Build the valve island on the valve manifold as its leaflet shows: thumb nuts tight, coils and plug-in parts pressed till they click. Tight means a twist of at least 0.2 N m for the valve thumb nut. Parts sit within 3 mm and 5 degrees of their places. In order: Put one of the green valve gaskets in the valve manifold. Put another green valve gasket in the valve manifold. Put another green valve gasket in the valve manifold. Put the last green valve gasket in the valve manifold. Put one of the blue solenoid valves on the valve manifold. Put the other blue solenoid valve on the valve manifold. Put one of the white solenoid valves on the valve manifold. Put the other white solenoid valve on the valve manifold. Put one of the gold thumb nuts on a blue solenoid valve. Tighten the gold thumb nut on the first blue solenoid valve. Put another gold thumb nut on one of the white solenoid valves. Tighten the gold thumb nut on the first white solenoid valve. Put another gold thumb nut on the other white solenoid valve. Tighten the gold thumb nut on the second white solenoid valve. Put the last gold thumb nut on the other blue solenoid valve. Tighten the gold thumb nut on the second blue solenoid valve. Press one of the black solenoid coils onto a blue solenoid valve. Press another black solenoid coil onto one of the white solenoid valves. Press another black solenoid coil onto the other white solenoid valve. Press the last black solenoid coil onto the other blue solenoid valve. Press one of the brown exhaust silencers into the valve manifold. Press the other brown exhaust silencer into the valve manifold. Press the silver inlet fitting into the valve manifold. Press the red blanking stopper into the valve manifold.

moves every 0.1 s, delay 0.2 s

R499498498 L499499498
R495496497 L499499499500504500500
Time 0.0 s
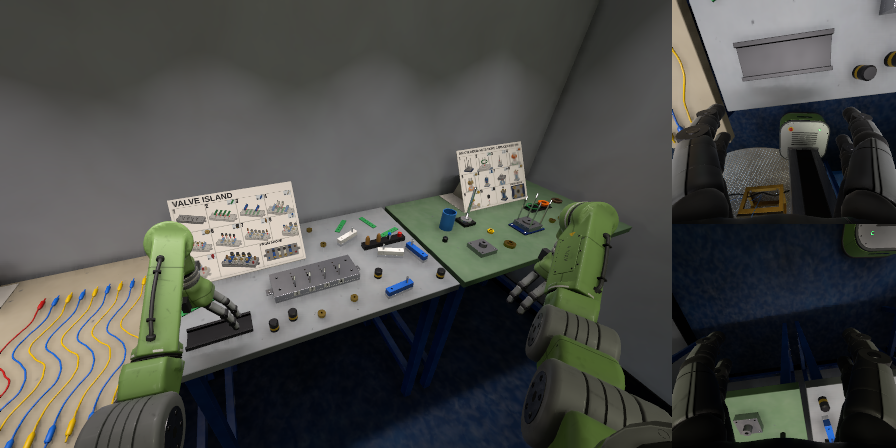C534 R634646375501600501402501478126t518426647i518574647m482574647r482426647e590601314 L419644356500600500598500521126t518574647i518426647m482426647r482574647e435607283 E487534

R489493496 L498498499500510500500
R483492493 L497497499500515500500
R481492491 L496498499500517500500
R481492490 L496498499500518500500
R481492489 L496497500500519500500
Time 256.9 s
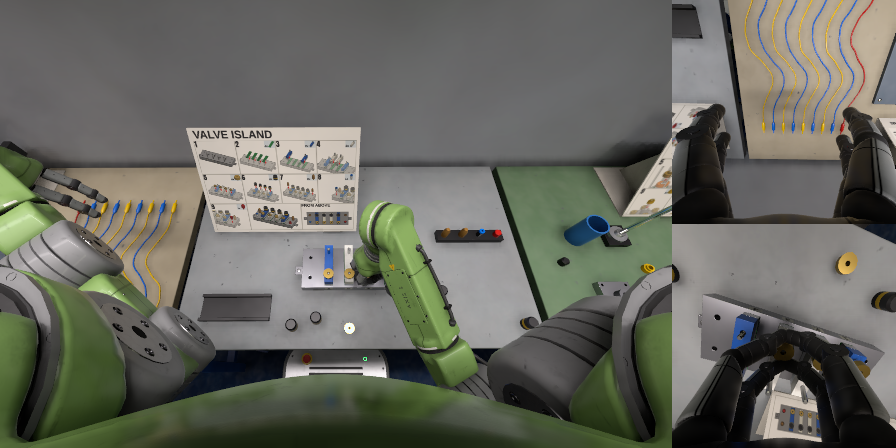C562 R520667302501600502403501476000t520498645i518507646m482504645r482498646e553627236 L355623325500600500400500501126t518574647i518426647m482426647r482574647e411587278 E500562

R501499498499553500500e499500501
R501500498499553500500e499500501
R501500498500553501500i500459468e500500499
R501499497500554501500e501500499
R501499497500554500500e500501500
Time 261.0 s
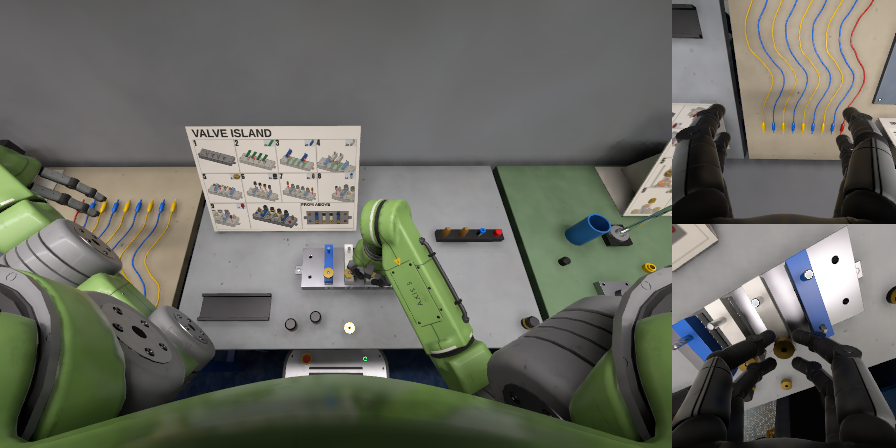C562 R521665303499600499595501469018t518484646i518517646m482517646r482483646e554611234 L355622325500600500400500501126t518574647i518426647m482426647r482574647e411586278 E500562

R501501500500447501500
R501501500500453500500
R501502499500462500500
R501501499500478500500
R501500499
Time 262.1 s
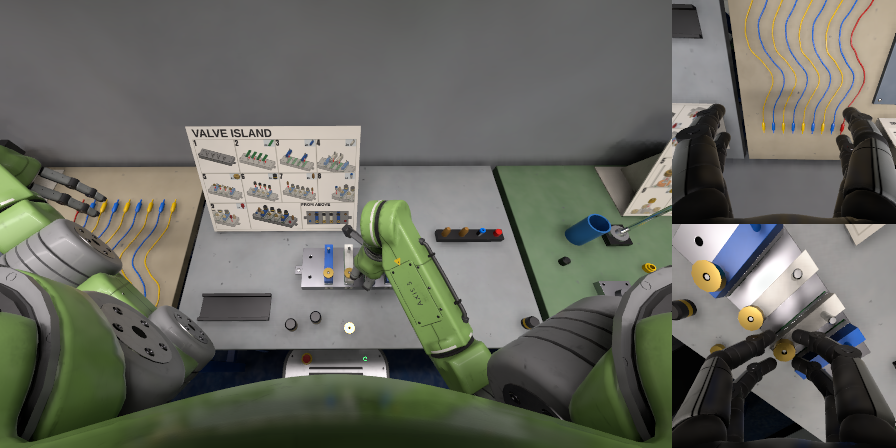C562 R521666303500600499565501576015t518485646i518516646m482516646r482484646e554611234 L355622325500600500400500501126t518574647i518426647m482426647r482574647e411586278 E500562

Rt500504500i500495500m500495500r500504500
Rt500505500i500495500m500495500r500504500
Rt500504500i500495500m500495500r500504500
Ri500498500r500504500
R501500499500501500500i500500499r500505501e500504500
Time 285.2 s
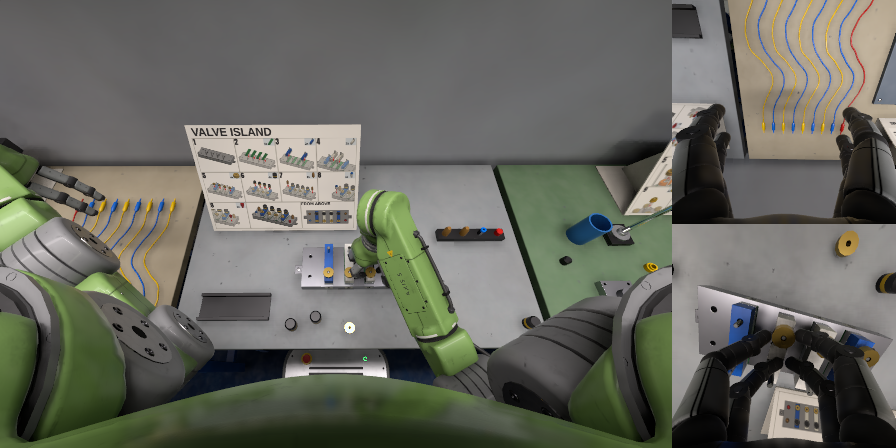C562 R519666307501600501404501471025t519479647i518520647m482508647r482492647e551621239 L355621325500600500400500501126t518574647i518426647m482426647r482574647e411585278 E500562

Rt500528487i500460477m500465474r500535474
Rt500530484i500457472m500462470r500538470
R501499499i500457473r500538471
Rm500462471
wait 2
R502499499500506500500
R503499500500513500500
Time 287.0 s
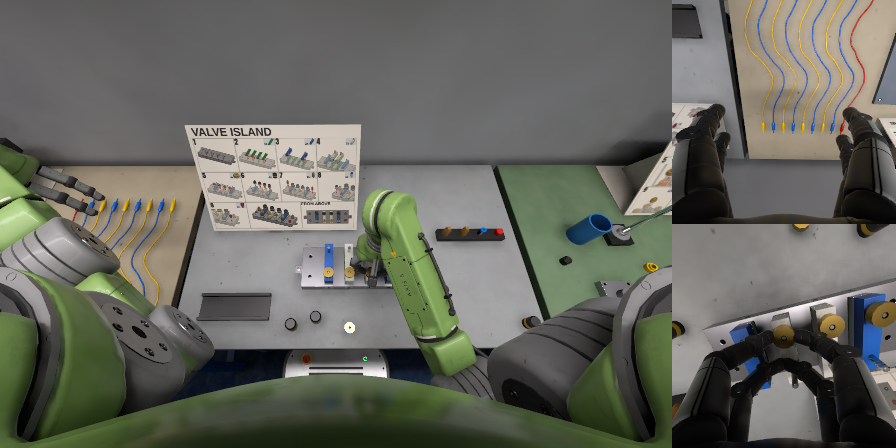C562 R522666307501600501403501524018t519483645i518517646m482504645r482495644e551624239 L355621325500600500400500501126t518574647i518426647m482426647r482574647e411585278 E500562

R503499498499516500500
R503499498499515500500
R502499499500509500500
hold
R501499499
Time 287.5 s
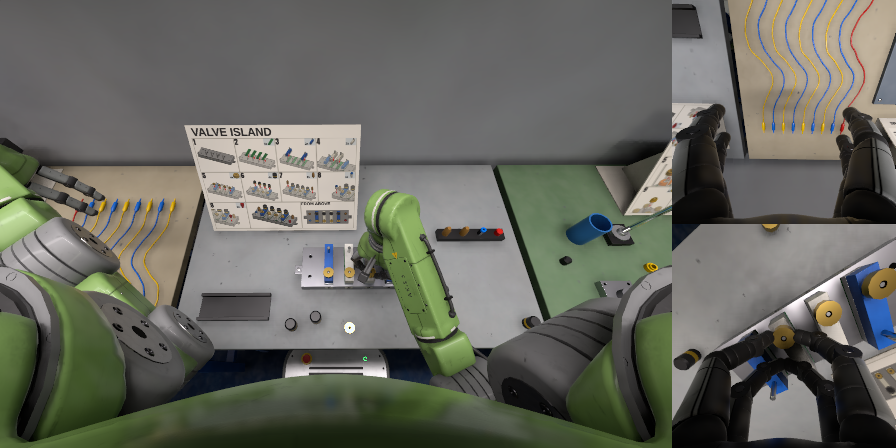C562 R523666306501600500414501550018t518483645i518517646m482504645r482495644e551626239 L355621325500600500400500501126t518574647i518426647m482426647r482574647e411585278 E500562

hold
R501499499500502501500
R502499499500506501500
R503499498500510500500e500496499
R503499498500512500500
R503499498500513500500
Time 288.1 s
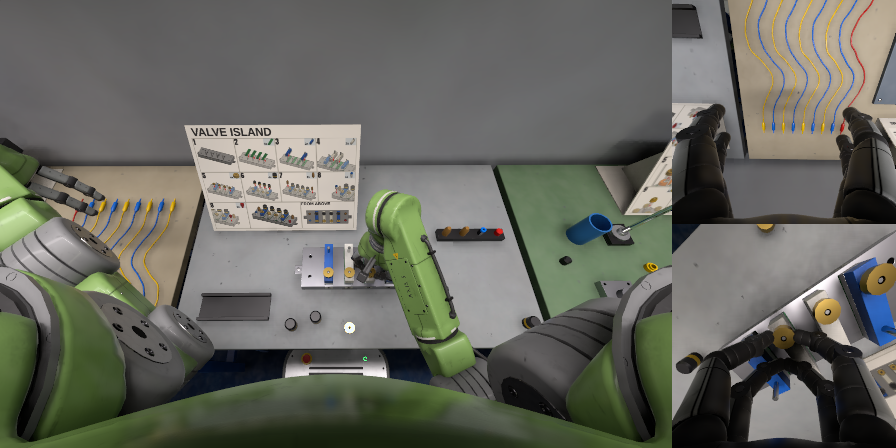C562 R523666306501600500416501554018t518483645i518517646m482504645r482495644e551626239 L355621325500600500400500501126t518574647i518426647m482426647r482574647e411585278 E500562

R503499498500513500500
R502499498500512500500
R502499499500508500500
hold
hold
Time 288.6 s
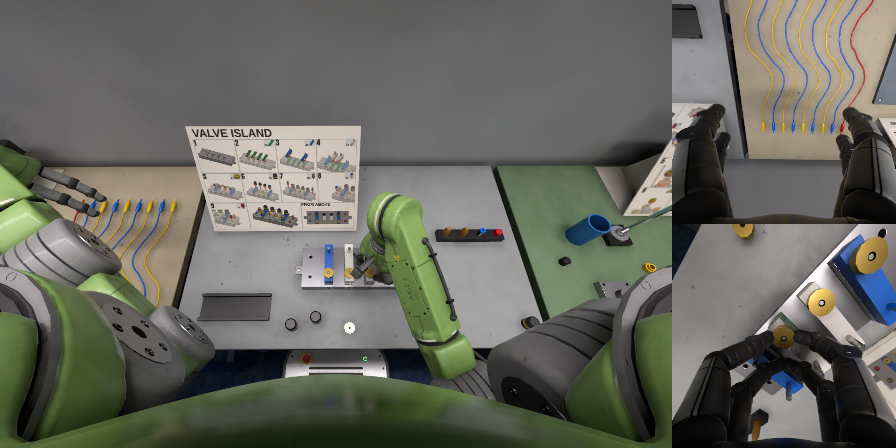C562 R524667306501600500430501571018t518483645i518517646m482504645r482495644e552627238 L355622325500600500400500501126t518574647i518426647m482426647r482574647e411586278 E500562

R501499499500501500500t501522489i499466482m500470480r500530480
Rt500508497i500487496m500489495r500511495
Rt500499500i500500501m500500501r500499500e500497500
R501498499t500499500i500501500m500501500
R501493499t500499499i500501499m500501499r500499499
R500486498500500500500t500499499i500502499m500502499r500499499
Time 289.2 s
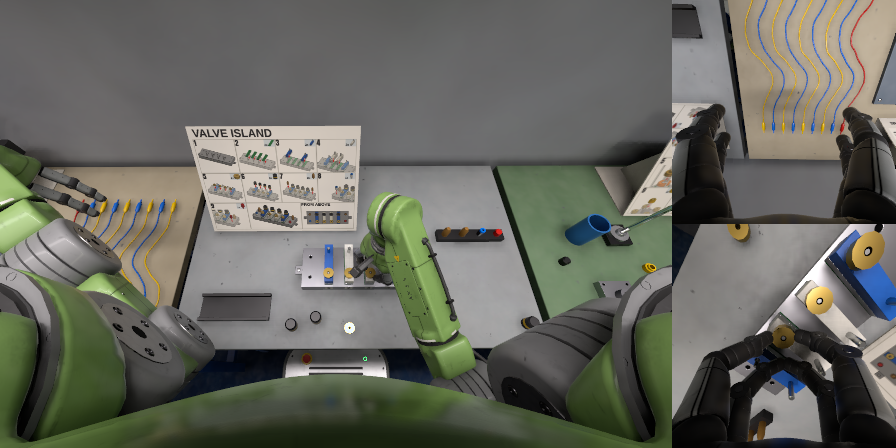C562 R524667306501600500431501573020t518482646i518518647m482505645r482494645e552627238 L355622325500600500400500501126t518574647i518426647m482426647r482574647e411586278 E500562

R498482498500497500500t500495500i500505499m500507500r500494500
R497480500500493500500t501493501i500506500m500515501r500485501
R491483502500482500500t501495501i500503500m500515501r500485501
R484486504500470500500t500499501m500511501
R479490507500462500500r500495501
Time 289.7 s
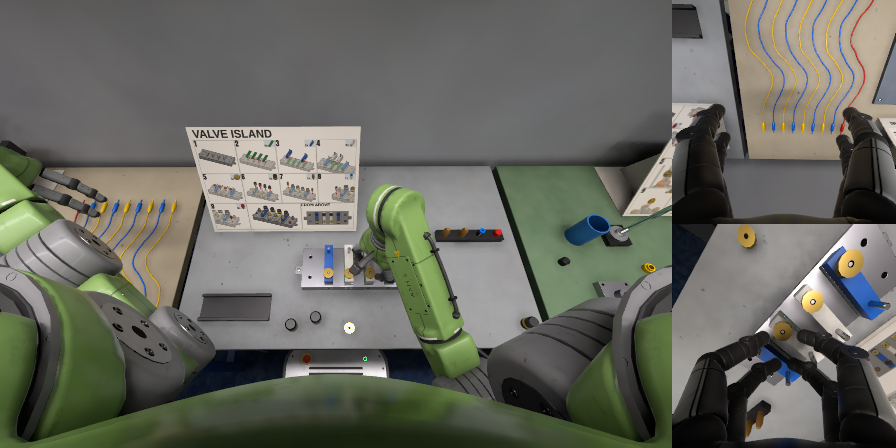C562 R523660306501600500428501569032t518476646i518523646m482513646r482486645e551622239 L355623325500600500400500501126t518574647i518426647m482426647r482574647e411586278 E500562

R477494508500459500500
R479497507500463500500t500501500
R484498504501471501500m500501500
R490498502501480501500
R494499501500488501500
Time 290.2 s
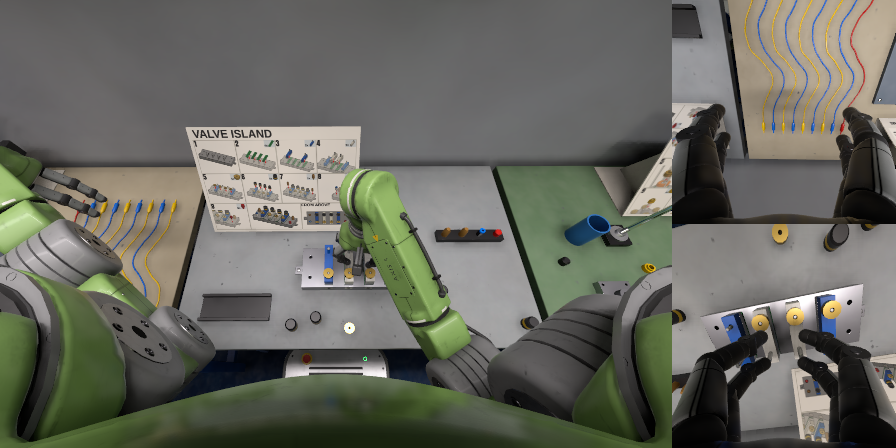C562 R512655310502600500401502510034t518475647i518524646m482524646r482476647e548616246 L355623325500600500400500501126t518574647i518426647m482426647r482574647e411586278 E500562

R498499500500495501500
hold
R501500499
R501500499500500500500
hold
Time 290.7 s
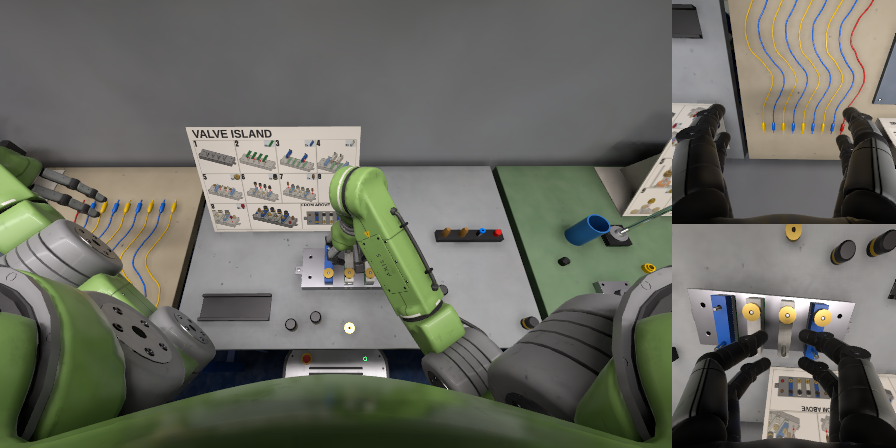C562 R508655311501600501401501489033t518475647i518524646m482525647r482475647e547615248 L355623325500600500400500501126t518574647i518426647m482426647r482574647e411586278 E500562

hold
B493498500
B480493500
B466488500
B455485500
B447483500
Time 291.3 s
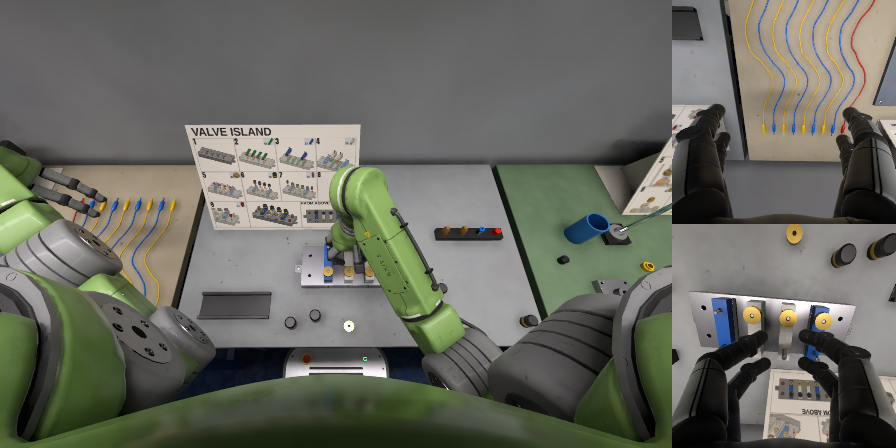C563 R509655309501600500401501489033t518475647i518524646m482525647r482475647e548615245 L356624324500600499400500501126t518574647i518426647m482426647r482574647e413586275 E500562

B444481500
B446482500
B452484500
B462487500
B475491500
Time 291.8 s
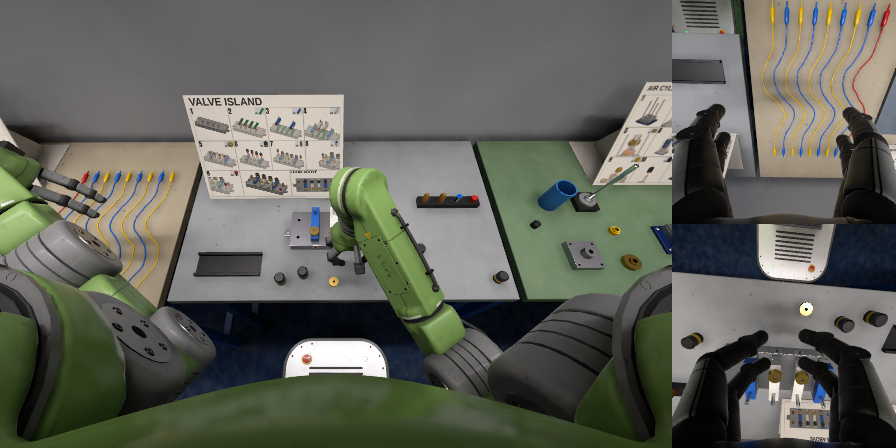C562 R508655311501600501401501489033t518475647i518524646m482525647r482475647e546615250 L355622326500600501400500501126t518574647i518426647m482426647r482574647e411586280 E500562

B488496500
hold
hold
hold
hold
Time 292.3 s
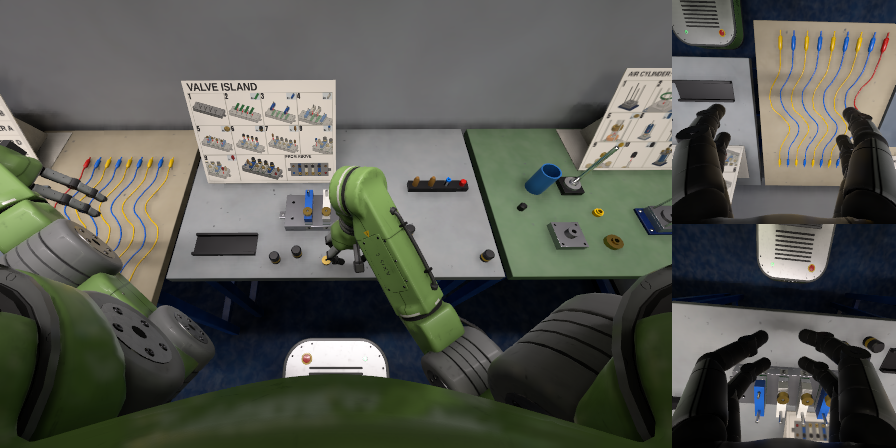C562 R508655312501600501401501489033t518475647i518524646m482525647r482475647e546615250 L355622326500600500400500501126t518574647i518426647m482426647r482574647e411586280 E500562

hold
hold
hold
hold
hold
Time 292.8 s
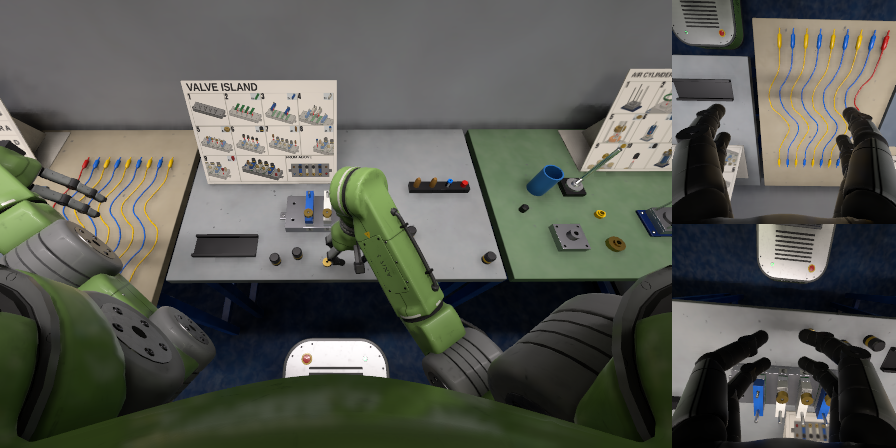C562 R508655311501600501401501489033t518475647i518524646m482525647r482475647e547615248 L355623325500600500400500501126t518574647i518426647m482426647r482574647e411586278 E500562

R498500501500495500500
R495500501500489500500
R489501502500480500500e494502508
R484503504501471500500
R480508507500464501500
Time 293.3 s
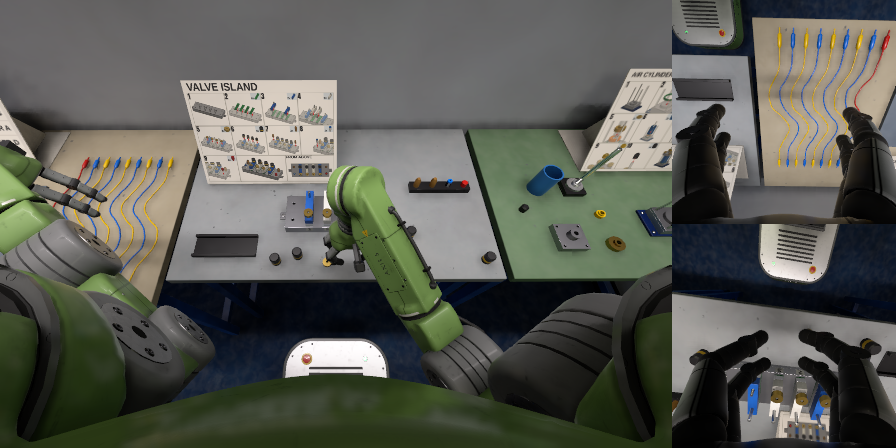C562 R507655311501600501402501481033t518475647i518524646m482525647r482475647e546614249 L355623325500600500400500501126t518574647i518426647m482426647r482574647e411586278 E500562

R477513509500460501500
R479519509501464501500
R483525506501471501500
R490528503501480501500
R495527501501488501500
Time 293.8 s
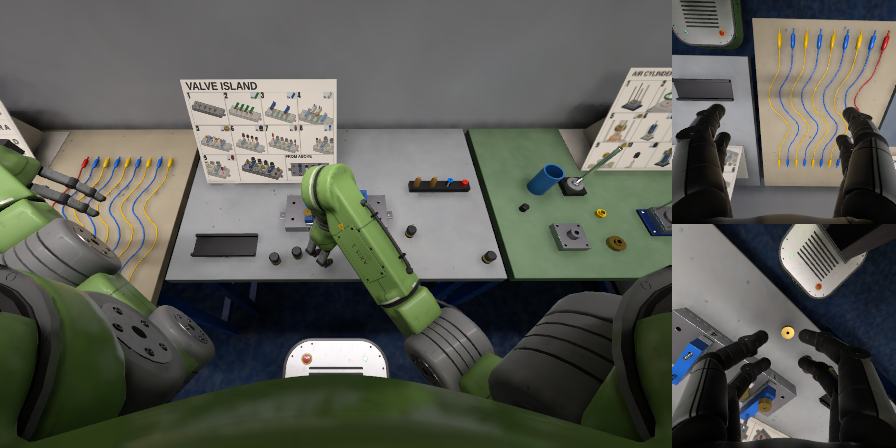C562 R496661315500600501433501426033t518475647i518524646m482525647r482475647e541615256 L355622325500600500400500501126t518574647i518426647m482426647r482574647e411586278 E500562

R499519500
R501511499500499500500
R501506499
R500503499
R501501499501500501500
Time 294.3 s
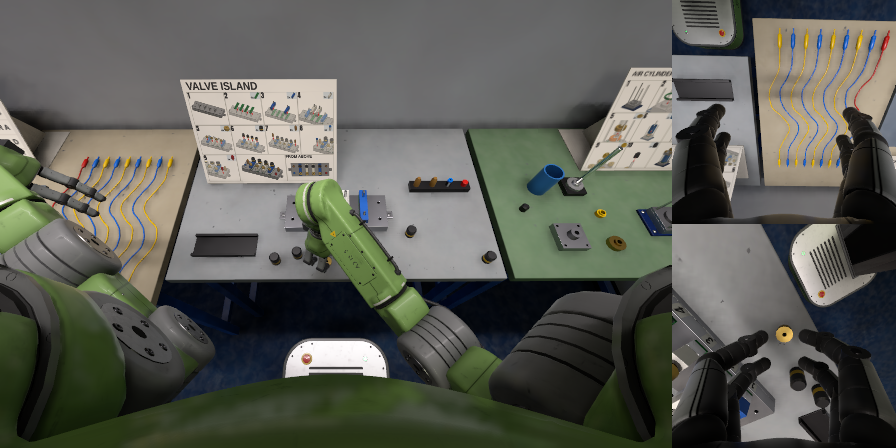C562 R493673317500600501450501413033t518475647i518524646m482525647r482475647e539620257 L356622325500600500400500501126t518574647i518426647m482426647r482574647e411586278 E500562

R501501499
hold
hold
hold
R503505498t500505500i500496500m500495500r500505500e501497498
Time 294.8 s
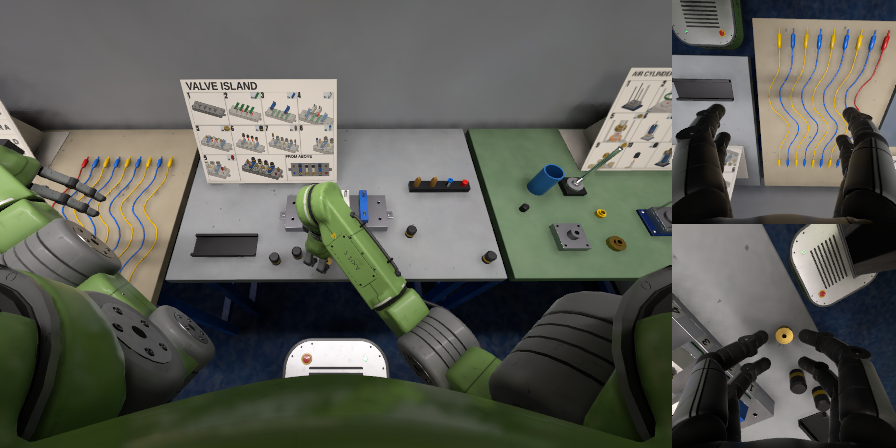C562 R492674317500600501450501413033t518475647i518524646m482525647r482475647e540621256 L356622325500600500400500501126t518574647i518426647m482426647r482574647e411586278 E500562

R505512496
R504517496t500505500i500496501m500495500r500505500
R502518498500500500500t500503500i500496500m500496500r500504500
R501514499t500503499i500496499m500495499r500505499
R501509499t500510497i500486495m500485495r500515495
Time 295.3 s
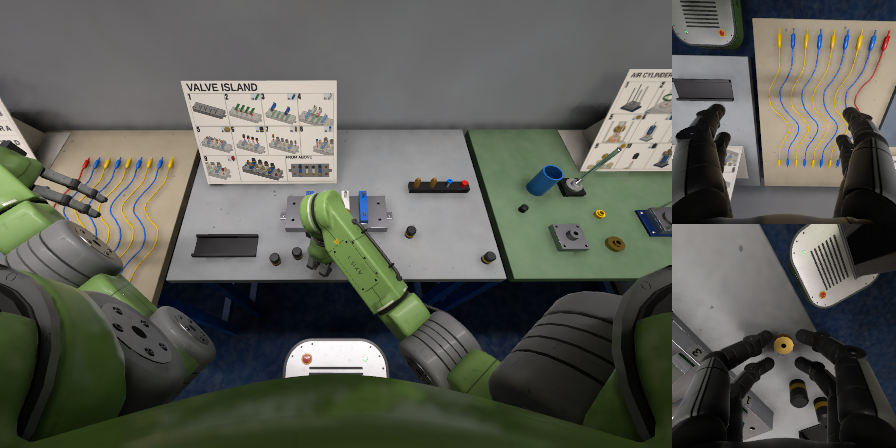C562 R494681316500600501450501413024t518481646i518520647m482520647r482481647e541623255 L355623325500600500400500501126t518574647i518426647m482426647r482574647e411586278 E500562

Rt500502499i500497499m500497499r500503499
Rt500497502i500502502m500504502r500496502
Rt500495502i500506503m500507503
hold
Rt500503500i500498500m500498500r500503500
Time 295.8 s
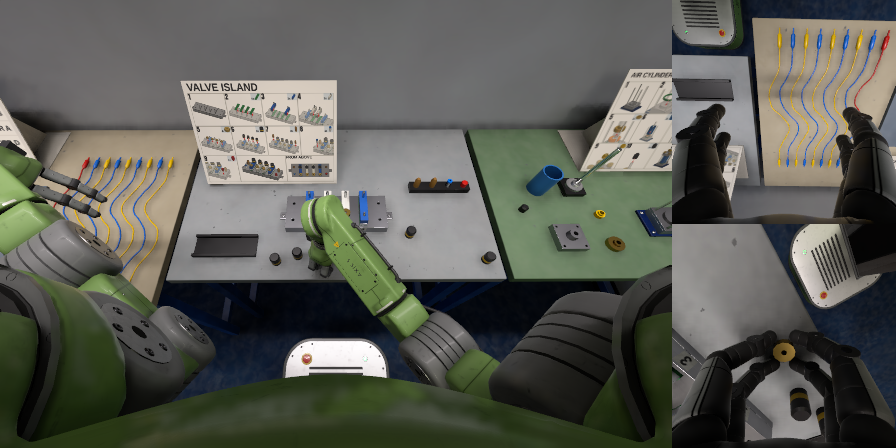C562 R494684316500600501450501413016t518484646i518515646m482515646r482485646e541624255 L356623325500600500400500501126t518574647i518426647m482426647r482574647e412586278 E500562

Rt500505500i500495500m500495500r500506500
Rt500505500m500495500
Rt500505500i500495500m500495500r500506500
Rt500505500i500495500m500495500r500506500
Rt500505500i500495500m500495500r500506500
Rt500505500i500495500m500495500r500505500
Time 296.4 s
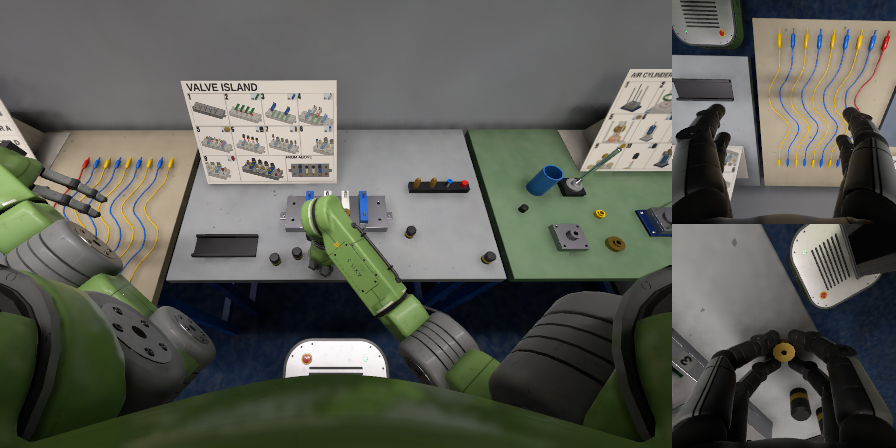C562 R494684316500600501450501413007t518489647i518512647m482512647r482489647e541624255 L356623325500600500400500501126t518574647i518426647m482426647r482574647e411586278 E500562

Rt500501500i500499500m500498500r500502499
Rt500505497i500492496m500492496r500509495
Rt500510494i500485492m500485492r500516491
Rt500514493i500480489m500479489r500521489
Rm500480490
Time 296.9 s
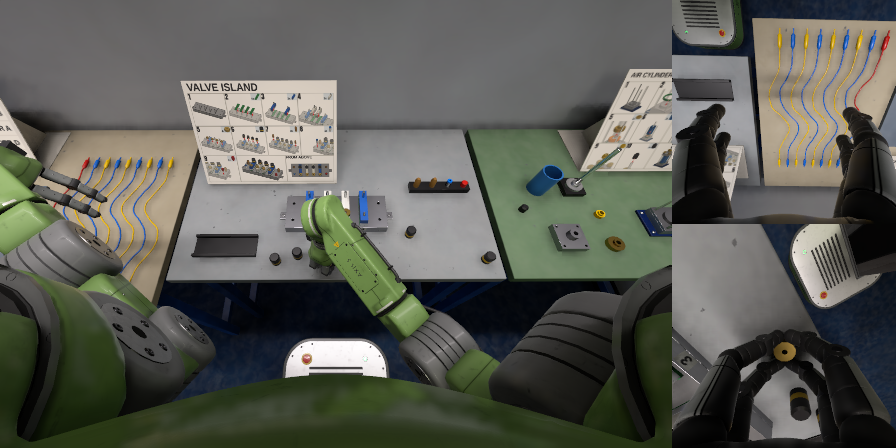C562 R494684316500600501450501413000t518493647i518508647m482507647r482494647e541624255 L355623325500600500400500501126t518574647i518426647m482426647r482574647e411586278 E500562

Ri500481491
hold
R501498499
R501492500
R501484500500498500500
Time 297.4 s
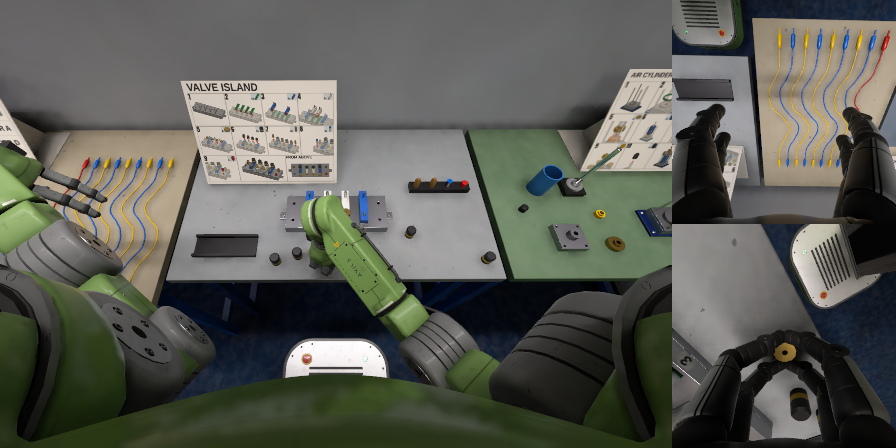C562 R494684316500600501450501413000t518495646i518506646m482506646r482495646e541624255 L355623325500600500400500501126t518574647i518426647m482426647r482574647e412586278 E500562

R503477502500492500500
R506471505500485500500
R510471509500476500500
R513473513500467500500
R516477517500459500500
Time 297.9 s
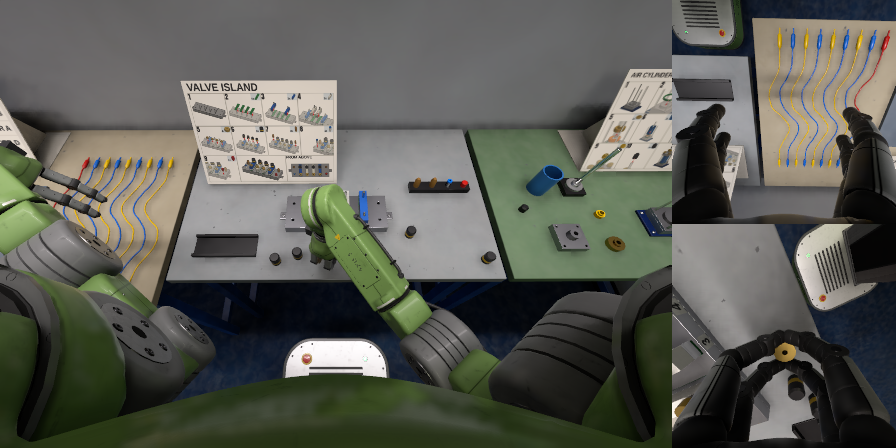C562 R495674317499600501461501408000t518495646i518506646m482506646r482495646e541620256 L356623325500600500400500501126t518574647i518426647m482426647r482574647e412586278 E500562

R517481519500453499500e497490512
R518486520501449499500e497496513
R518489521500448500500e499496513
R519491521500448500500e499495513
R519494520501448500500e500497513
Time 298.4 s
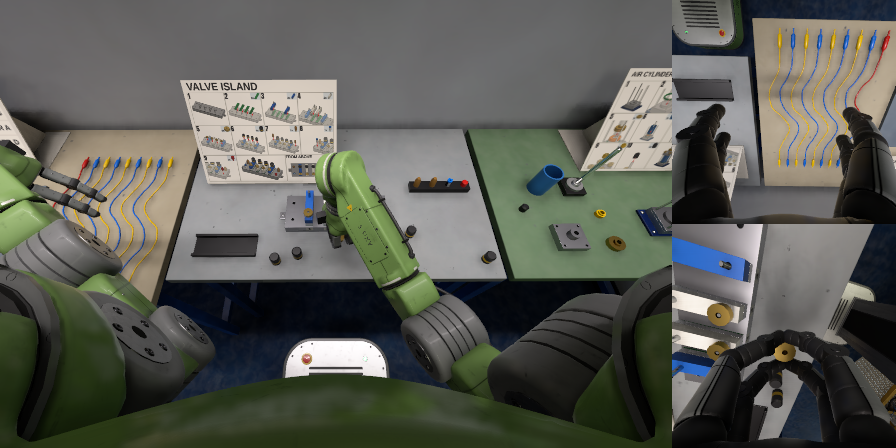C562 R503663327499600501538501408000t518495646i518506646m482506646r482495646e540613261 L356623325500600500400500501126t518574647i518426647m482426647r482574647e411586278 E500562

R519496519501448500500e500496513
R519496519500448500500e500496514
R518497519500450500500
R516498518501454500500
R513499515501462500500
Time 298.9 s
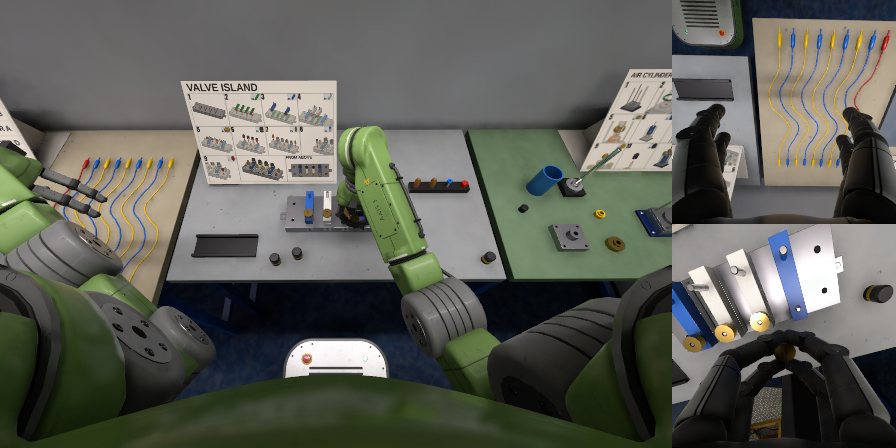C562 R513660339499600499598501481000t518495646i518506646m482506646r482495646e540612268 L355623325500600500400500501126t518574647i518426647m482426647r482574647e411587278 E500562

R510501511501471500500
R506503506501483500500
R503504502501493500500
R501503500
R501502499
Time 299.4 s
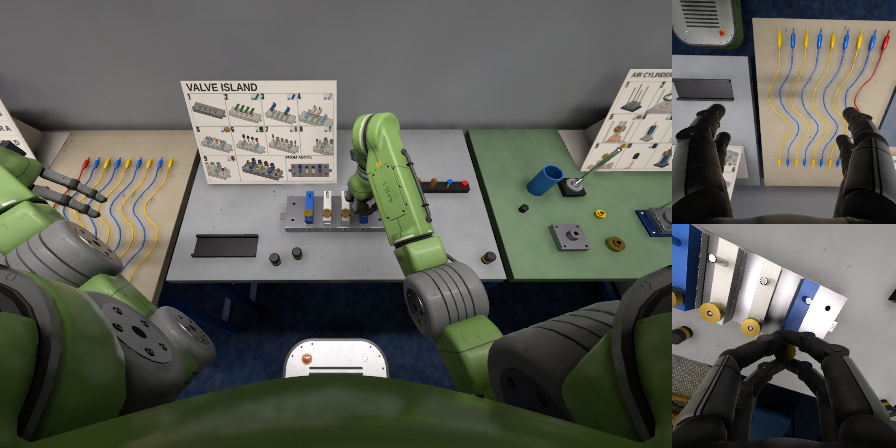C562 R519661346499600498591501542000t518495646i518506646m482506646r482495646e540608273 L355623325500600500400500501126t518574647i518426647m482426647r482574647e411586278 E500562

R501501499500500500500
R501500499500499500500
hold
R501500499
hold
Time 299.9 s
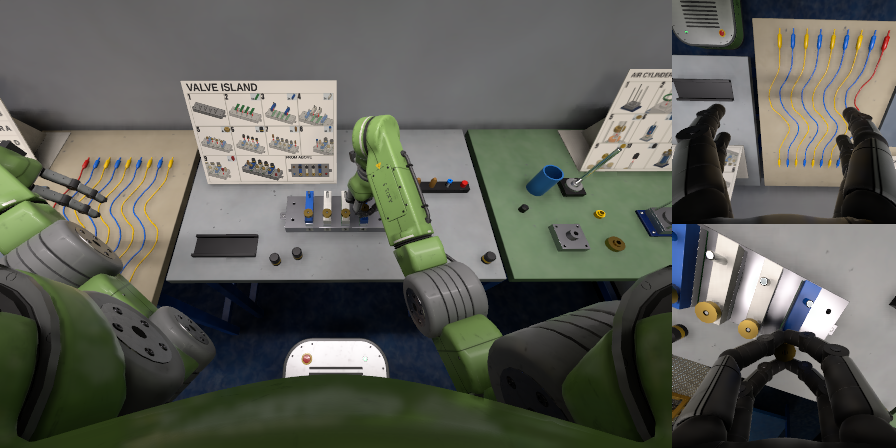C562 R519662346500600499590501544000t518495646i518506646m482506646r482495646e540609273 L355623325500600500400500501126t518574647i518426647m482426647r482574647e411586278 E500562

hold
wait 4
R502499498
R503500497
R504501497
R503502498
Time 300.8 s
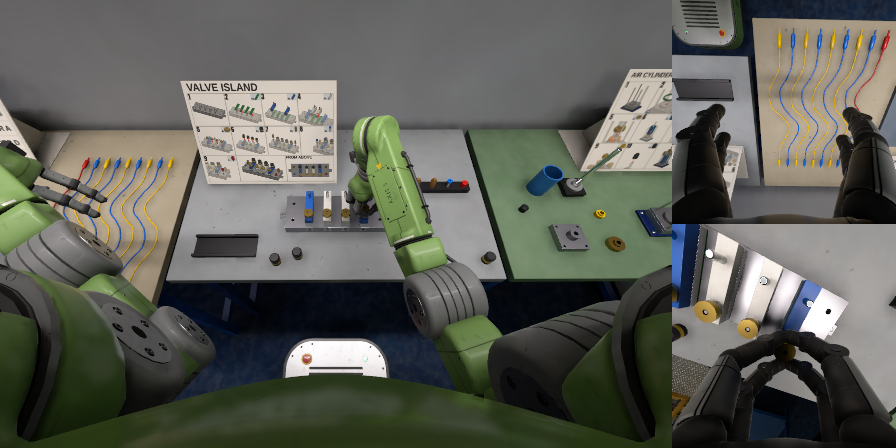C562 R519662346499600499590501545000t518495646i518506646m482506646r482495646e541609273 L355623325500600500400500501126t518574647i518426647m482426647r482574647e411586278 E500562

R501502499
R501503499
R501504499
R501504499
R501503499
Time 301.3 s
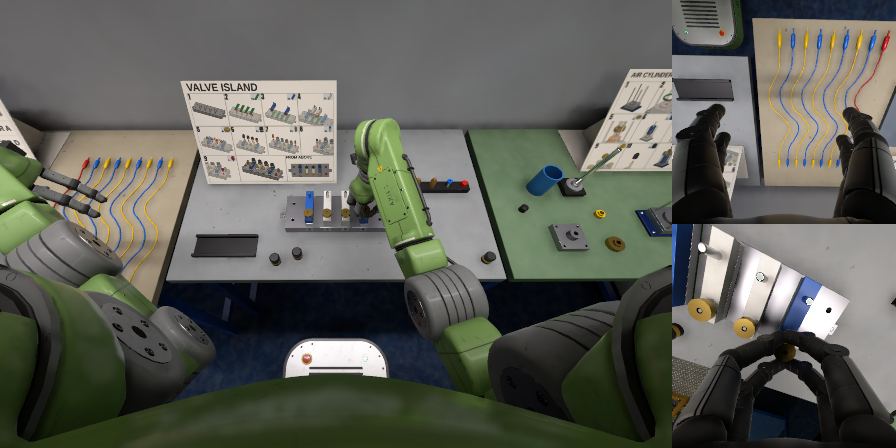C562 R520664346500600499590501544000t518495646i518506646m482506646r482495646e541609272 L355623325500600500400500501126t518574647i518426647m482426647r482574647e411586278 E500562

R501504499
R501503499t500510495i500484492m500484492r500517492
Rt500508497i500487494m500487494r500514494
hold
Rt500508496r500514493
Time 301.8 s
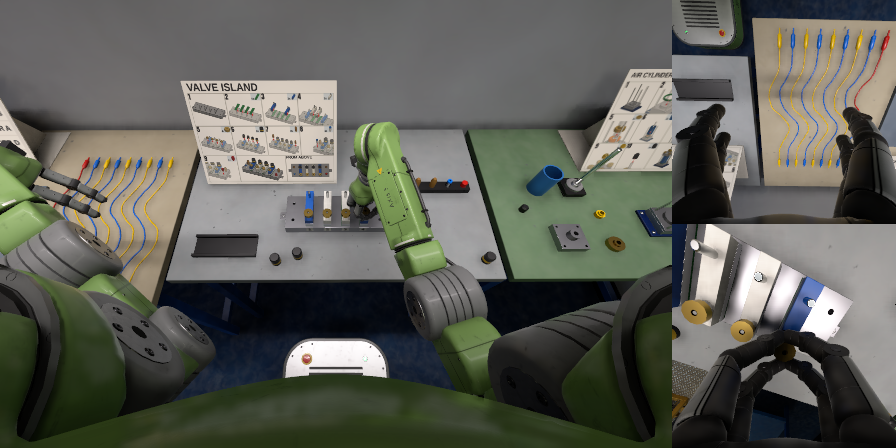C562 R519666346500600499590501545000t518495646i518506646m482506646r482495646e541610272 L355623325500600500400500501126t518574647i518426647m482426647r482574647e412586278 E500562

Rt500509496m500486494r500515493
hold
Rm500486493
R501500498500501500500t500514492i500479488m500478487r500523487
R501502498500502500500t500521488i500470481m500469480r500531480
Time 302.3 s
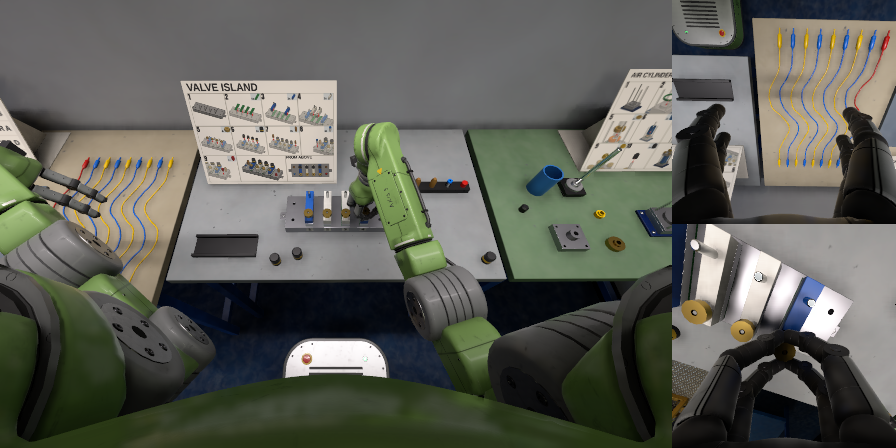C562 R519666346499600499590501545000t519495646i518506646m482506647r482495647e541610272 L355623325500600500400500501126t518574647i518426647m482426647r482574647e412586278 E500562

R501503499500509500500t500521487i500469480m500469480r500532479
R501503499500521500500t500522487i500468479m500467478r500533477
R501502499500533500500t499524484i500464475m500466475r500535474
R501502499500543500500t499522487i500468479m500469480r500531479
R501501499500549500500t500524484i500465475m500466476r500535474
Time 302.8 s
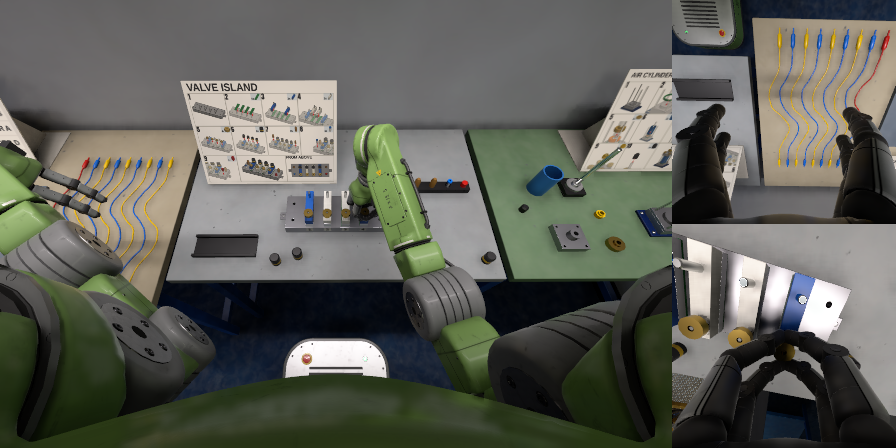C562 R519667346499600499597501523000t519496646i518506646m482504645r482498646e541612272 L355623325500600500400500501126t518574647i518426647m482426647r482574647e412586278 E500562

R502501499500551500500t500527482i500461471m500462472r500538470
R502501499500551500500t500528481i500460469m500461470r500539468
R502501499500551500500
R501501499500551500500
R502501499500551500500
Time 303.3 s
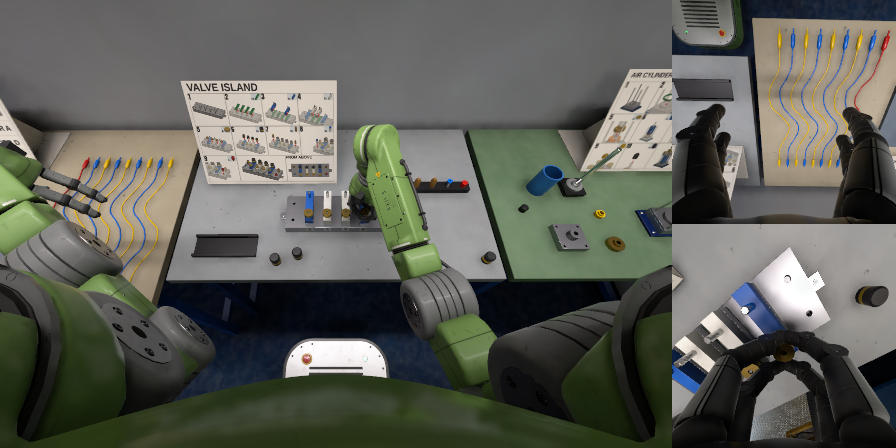C562 R519667346499600500577501436000t519496645i518505646m482504645r482498646e541616273 L356623325500600500400500501126t518574647i518426647m482426647r482574647e412586278 E500562

R502501499500551500500
R501501499500552500500
R501501499500551500500
R502501499500551500500
R502501499500551500500
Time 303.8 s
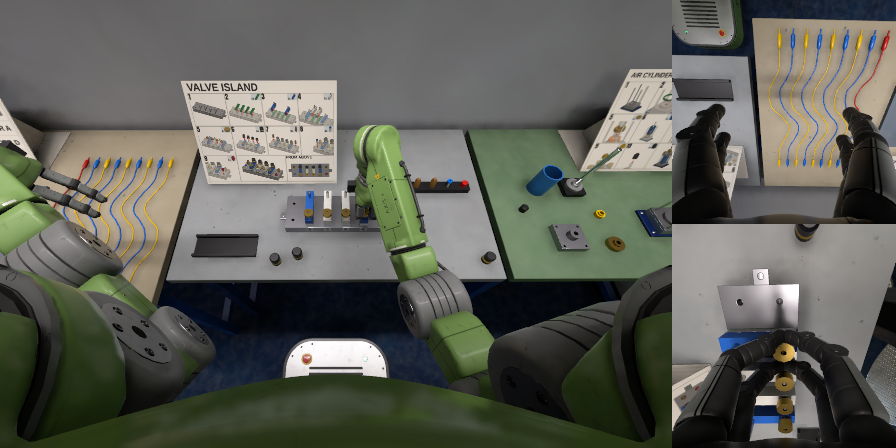C562 R519667346499600501492501400000t519496645i518505646m482504645r482497646e541621274 L356623325500600500400500501126t518574647i518426647m482426647r482574647e412586278 E500562

R501501499499551500500
R501501499499551500500
R502501499500551500500
R502500498500551500500m500462470r500540467
R502500499500551500500e499504502
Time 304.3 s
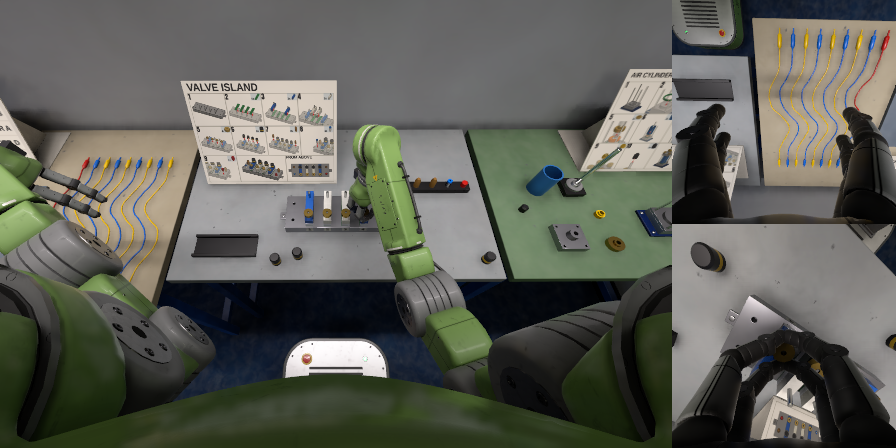C562 R519667346500600501413501450000t519496645i518505646m482503645r482497646e540625275 L356623325500600500400500501126t518574647i518426647m482426647r482574647e412586278 E500562

R502501499500551500500
R502500498500551500500e500501502
R501500499500551500500e500498502
R501501499500551500500
R501500498500550501500
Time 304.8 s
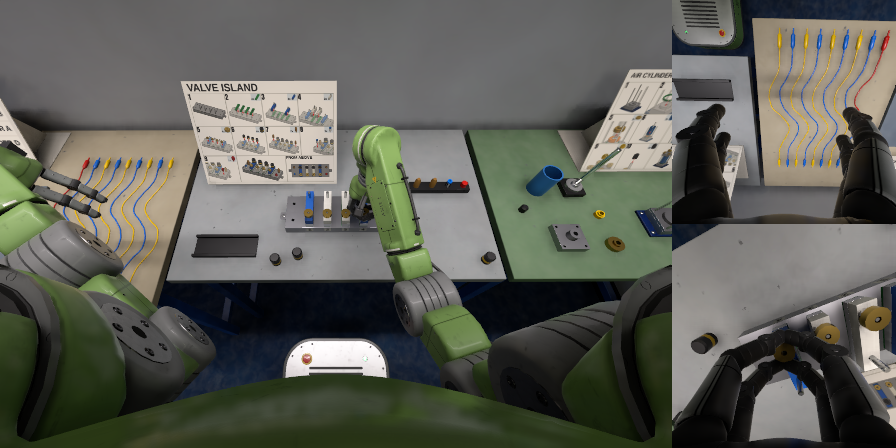C562 R519668346502600501410501543000t519496645i518505646m482504645r482496647e540628275 L356623325500600500400500501126t518574647i518426647m482426647r482574647e412587278 E500562

R501500498500550501500
R501500499500551500500
R501500499500551500500
R501500498500548500500
R501500498500542500500
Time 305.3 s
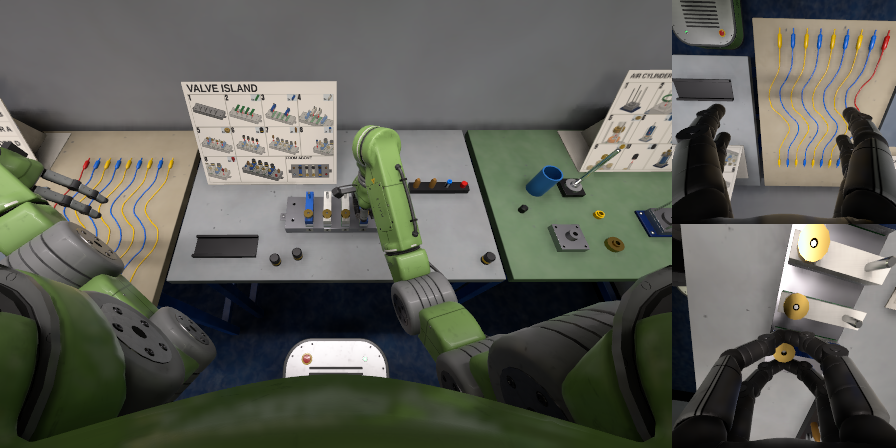C562 R519668346501600499484501599000t519496645i518505646m482504645r482496647e540631276 L355624325500600500400500501126t518574647i518426647m482426647r482574647e412587278 E500562

R501500499500529500500
R501500499500513500500
hold
hold
R501499499500499501500i500461470r500541467
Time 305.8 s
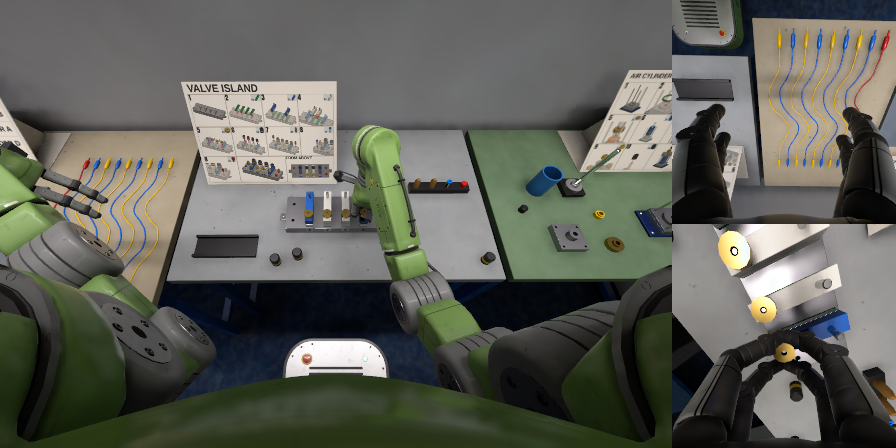C562 R519668346501600499537501593000t519496645i518505646m482504645r482496647e539632277 L355624325500600500400500501126t518574647i518426647m482426647r482574647e412587278 E500562

R502497499500497501500t499519487i500470480m500471480r500531478
R502496499500492501500t499502497i500492494m500493495r500508493
R501495499500484500500t500489501i500509501m500510501r500491500
R501496499501468500500t500487502i500513502m500512502r500489500
R501497499501453500500t500487503i500514503m500511502
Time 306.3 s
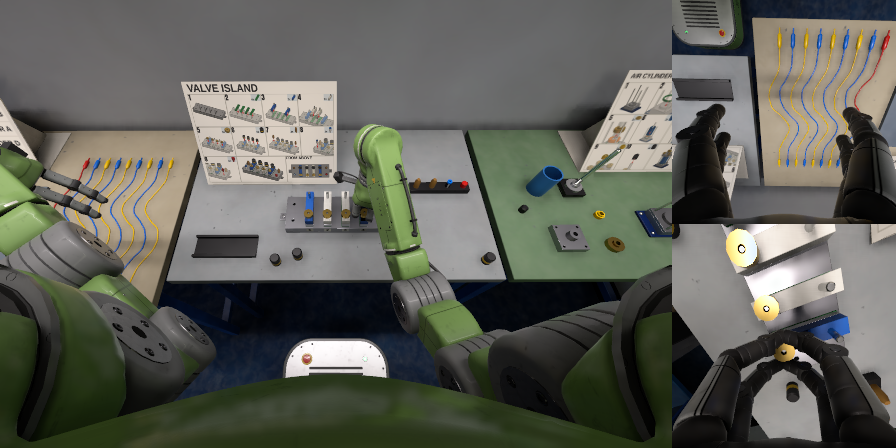C562 R519667346500600498528502596000t519496644i518503644m482505645r482494646e540632276 L356624325500600500400500501126t518574647i518426647m482426647r482574647e412587277 E500562

R501498499500446500500t500494501
R501499499500445500500t500499500i500502500
R501500499500446500500
R501500499500446500500
R501499499500445501500
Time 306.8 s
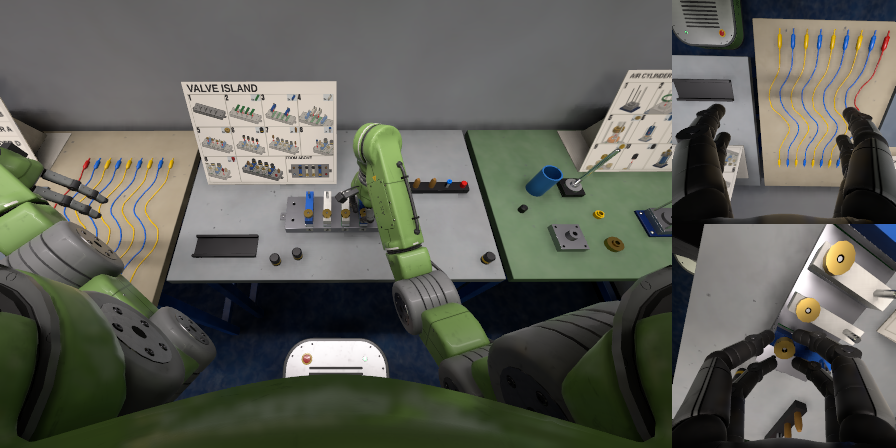C562 R519667346501600499441501581019t519483647i518517647m482517647r482484646e540628276 L355624325500600500400500501126t518574647i518426647m482426647r482574647e411587278 E500562

R501499499501445501500
R501500498501445500500
R501499499500445500500
R501499499500446500500
R501499499501446500500
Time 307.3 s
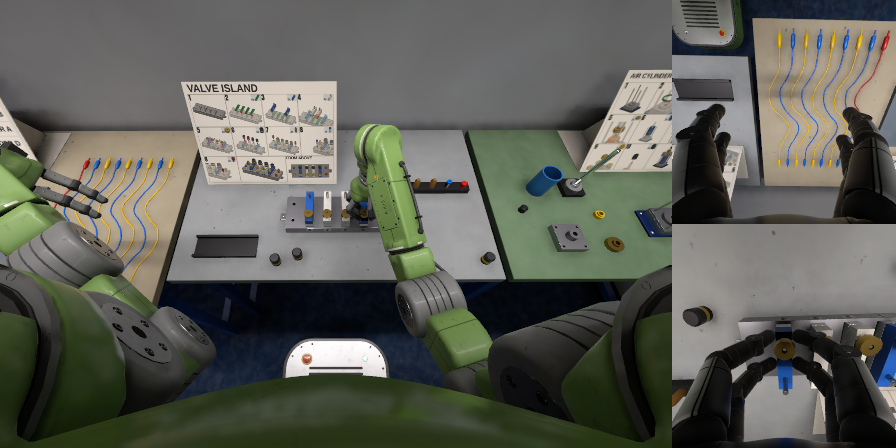C562 R519667346500600501401500490018t519483646i518517646m482517647r482483647e540625275 L355624325500600500400500501126t518574647i518426647m482426647r482574647e411587278 E500562

R501500499501445500500
R501499499500445500500
R501500499500446500500
R500500499501446500500
R501499499501445500500
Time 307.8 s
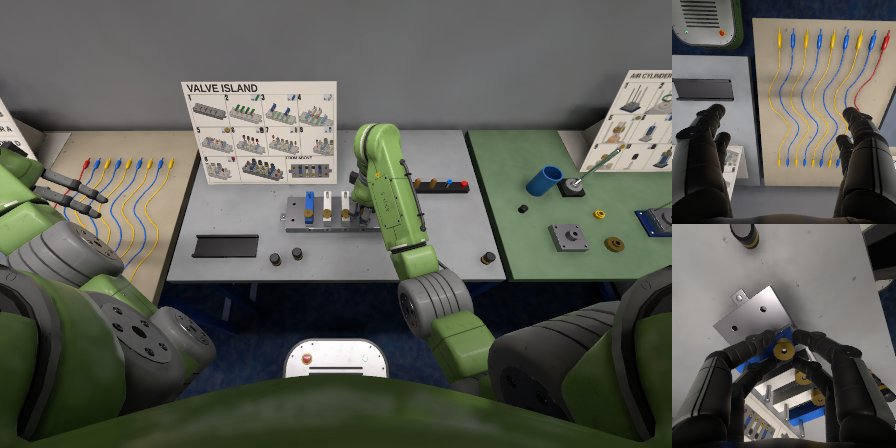C562 R520666346499600501458500409018t519483646i518517646m482517647r482483647e541620274 L355624325500600500400500501126t518574647i518426647m482426647r482574647e411587278 E500562

R501499499500445500500
R501500499500445501500
R501500498501446501500
R501499499501446500500
R501499499501445500500
